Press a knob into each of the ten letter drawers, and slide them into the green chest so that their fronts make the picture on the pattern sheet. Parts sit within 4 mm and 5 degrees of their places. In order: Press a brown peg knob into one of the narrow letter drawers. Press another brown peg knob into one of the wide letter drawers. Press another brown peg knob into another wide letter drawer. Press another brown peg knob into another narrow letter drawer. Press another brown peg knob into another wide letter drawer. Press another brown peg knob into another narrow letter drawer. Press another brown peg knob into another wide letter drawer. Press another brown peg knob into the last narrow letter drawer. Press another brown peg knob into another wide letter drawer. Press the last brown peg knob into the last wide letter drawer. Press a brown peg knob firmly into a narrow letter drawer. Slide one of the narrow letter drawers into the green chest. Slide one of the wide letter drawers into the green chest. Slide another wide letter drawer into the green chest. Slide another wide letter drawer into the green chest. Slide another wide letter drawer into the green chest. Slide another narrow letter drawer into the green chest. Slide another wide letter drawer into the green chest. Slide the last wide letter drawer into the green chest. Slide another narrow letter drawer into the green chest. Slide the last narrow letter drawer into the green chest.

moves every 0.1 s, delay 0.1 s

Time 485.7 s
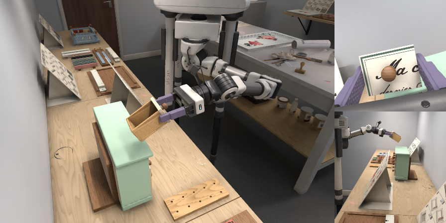C533 R495589390408513464464505593074e611613469

R532533515497501509500
R524537511498502509500
R518538509499503509500
R509537506499504508500
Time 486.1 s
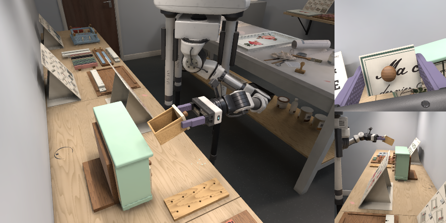C533 R509601396407499463463506593074e610639485

R503534504500504508500
R499530501500503507500
R497526500500502506500
R495522498500502505500
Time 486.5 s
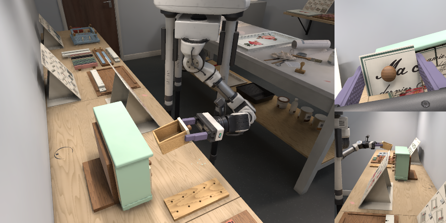C533 R512613398406489467467503594074e600658493

R493518498501502504500
R492513497501501503500
R492509497500501501500
R494505497
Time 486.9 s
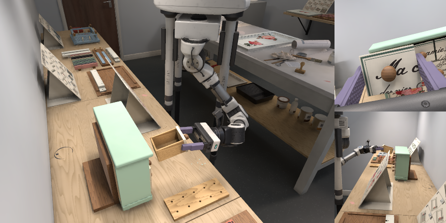C533 R510622397406482469469500595074e593664494

R496503498
R498501500500500501500
hold
hold
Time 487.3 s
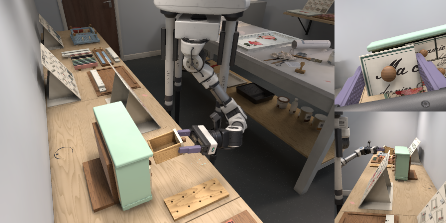C533 R508624396406482470470500595074e592665493

hold
R496499499e503497497
R492499498499499500500
R490499497
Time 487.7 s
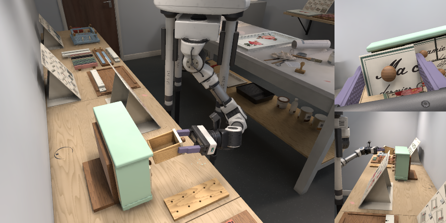C533 R507624396406482470470500595074e592665493

R492499497
R494500497
R495500497
R496500497
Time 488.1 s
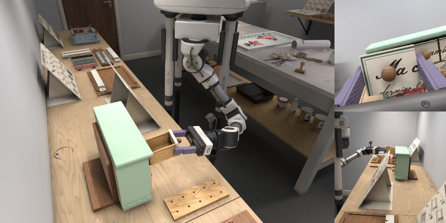C533 R504623395407481470469501595074e592665491

R498499497
R499499498
R499499498500499501500
R498501499499498502500
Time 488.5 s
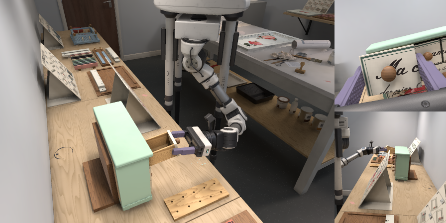C533 R503623394407481469469501595074e592664490

R498502500499498504500
R497503502498497506500
R496503503498496506500
R495504502497495506500
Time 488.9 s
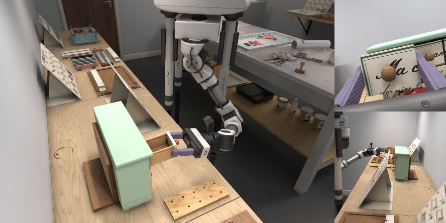C533 R502624394409475466465501594074e588668492

R495504502497495506500
R495505501497496507500
R495505501498496506500
R495504501498497504500
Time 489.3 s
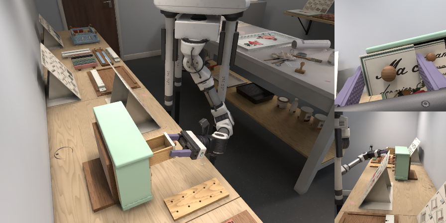C533 R500626394414466461459501591074e579675497

R497502502499498502500
hold
R500500501500500501500
R499500500
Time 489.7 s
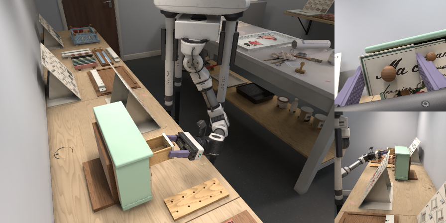C533 R499627395416463459456500590074e574679500

hold
hold
R499500500
R497500499
R494500497
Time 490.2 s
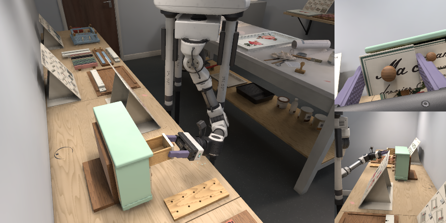C533 R499627395417463459456500590074e574679500

R492499496
R490499495
R488499494
R487500494
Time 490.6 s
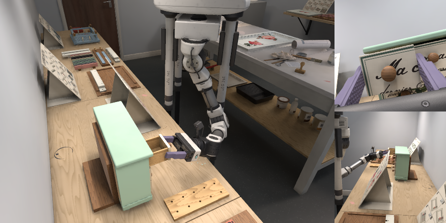C533 R496627393416463459456500590074e573678498

R488500494
R489500495
R490500496
R492500497
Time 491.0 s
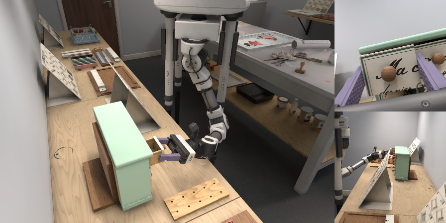C533 R490627391416463460456500590074e572678494

R493500497499500500500
R495500498
R496500499500500500514
R497500500500500500508
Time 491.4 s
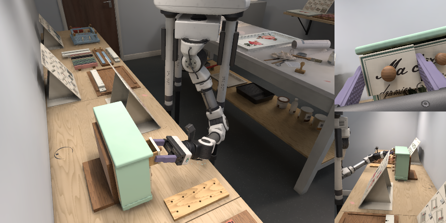C533 R488627389417463460456501590074e571678492

hold
R499500500
hold
hold
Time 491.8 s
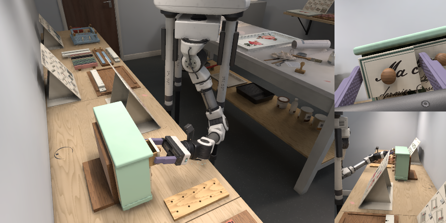C533 R487627389417463459456501590087e571678491

R501500500
R503500501
R505500502
R508501504
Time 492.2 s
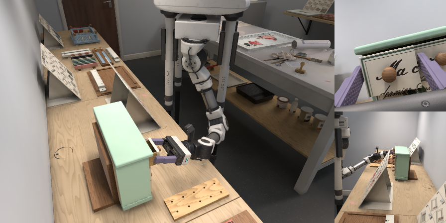C533 R488627390417463459456501590082e571678492

R510500505
R511500505
R509500504
R507500503
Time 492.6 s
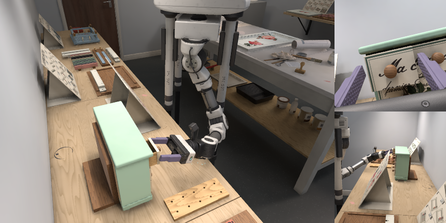C533 R491627391417463459456501590082e572678495

R506499503
hold
hold
hold
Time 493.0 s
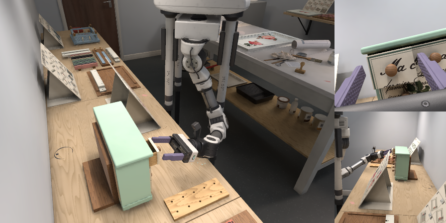C533 R493627392417463460456501590082e572679496

R500500500500500500474
hold
hold
hold
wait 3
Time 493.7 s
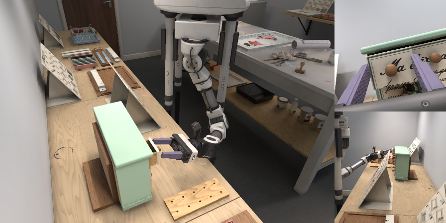C533 R493627392417463460456501590057e572679496

hold
R499500499
R497500498
R494500497
R492500496
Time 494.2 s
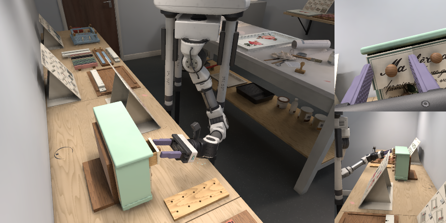C533 R493627392417463459456501590056e572678496

R490500495
R490499495
R490499495
R491500496
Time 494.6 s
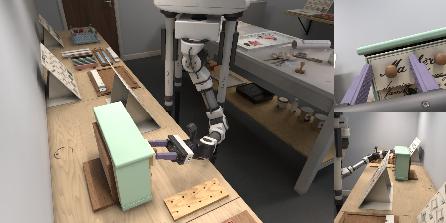C533 R489627390416463460456501590056e572678493

R492501496
R494500497
R495500498
R496501498
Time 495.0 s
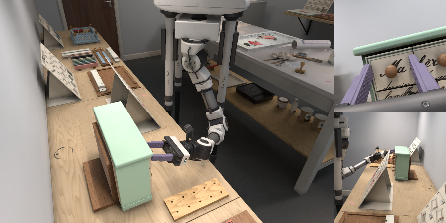C533 R486627389417463460456501590056e571677490

hold
hold
R500501500
R503501501
R508501503
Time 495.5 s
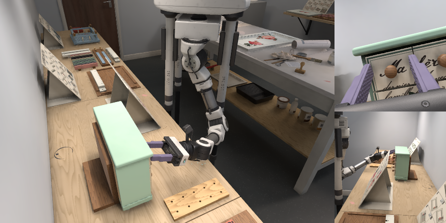C533 R485627388416462460456501590057e571677490

R513500506
R517500509501501499500
R519500511501503498514
R520500513501505497500
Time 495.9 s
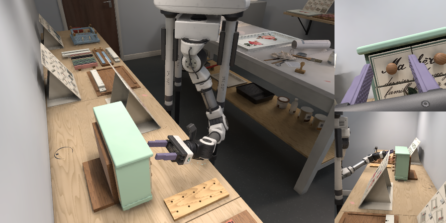C533 R489627390417463459456501590056e572678493

R518500516501508495525
R516500517502509494500
R515499516502510494535
R514499515502509495500
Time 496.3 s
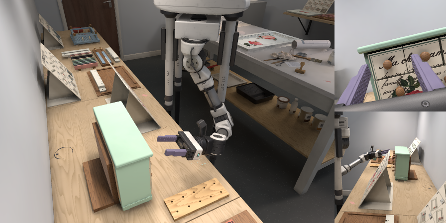C533 R498627397411469467465501594072e579675496

R514499515502509495513
R513498514502508495500
R512498513501508496511
R510499511501507497500
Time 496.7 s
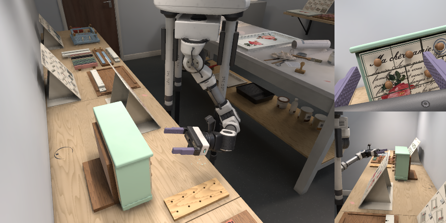C533 R503627403405477478477500597099e587670496

R508501509501505497500
R506500508501504497500
R505500506501503498500
R504500504500502499500
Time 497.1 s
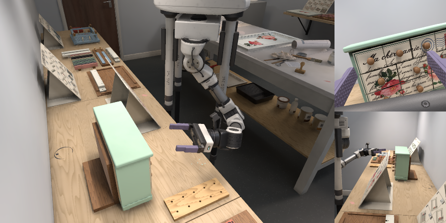C533 R507627407403481485485500599110e591667497

R503500503500502499500
hold
hold
hold
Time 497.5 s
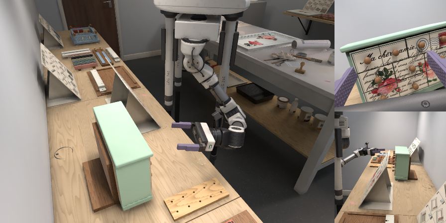C533 R508626408402483487487500599110e592666497

hold
hold
hold
hold
